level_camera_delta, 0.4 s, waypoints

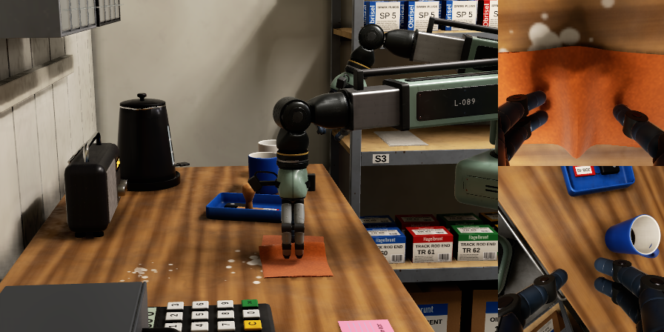R 195 327 1797, -40 91 -9, -84 -33 43, 28, tips 0 -23 146, 12 22 147, -12 22 147. L 77 459 1355, 0 100 -2, 5 2 100, 70, tips 0 43 145, 12 -45 146, -12 -43 146. Camera 1365, 0 22 97, 100 1 0

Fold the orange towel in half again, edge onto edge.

R500500500t500500500i500500500m500501500 L500501501501501500493t500497500i500504500m500504500
